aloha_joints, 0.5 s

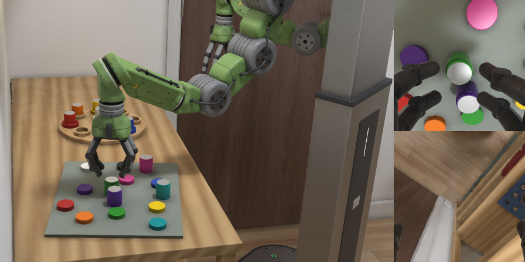R joints -17 -36 90 65 105 165 32, 410 -97 140, 0 0 -100, 0 100 0, 126, tips 18 -74 147, 18 74 147, -18 74 147, -18 -74 147. L joints 73 13 31 73 109 161 71, 216 646 81, 0 0 -100, -82 -58 0, 40, tips 18 28 146, 18 -28 146, -18 -28 146, -18 28 146. Torso joints 679. Base. Camera -798 1706 802, 54 -75 -39, -80 -60 5
[1.279, 0.224, 0.544, 1.279, 1.896, 2.812, 1.231, 0.32, 0.018, 0.028, 0.146, 0.018, -0.028, 0.146, -0.018, -0.028, 0.146, -0.018, 0.028, 0.146, -0.293, -0.631, 1.568, 1.127, 1.830, 2.878, 0.552, 1.00, 0.018, -0.074, 0.147, 0.018, 0.074, 0.147, -0.018, 0.074, 0.147, -0.018, -0.074, 0.147, 0.679, 0.000, 0.000, 0.000]

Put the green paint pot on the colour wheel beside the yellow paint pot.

[1.276, 0.275, 0.363, 1.356, 2.035, 2.653, 1.372, 0.24, 0.018, 0.021, 0.145, 0.018, -0.020, 0.144, -0.018, -0.019, 0.144, -0.018, 0.020, 0.144, -0.293, -0.632, 1.569, 1.128, 1.830, 2.878, 0.552, 1.00, 0.018, -0.074, 0.147, 0.018, 0.074, 0.147, -0.018, 0.074, 0.147, -0.018, -0.074, 0.147, 0.679, 0.000, 0.000, 0.000]
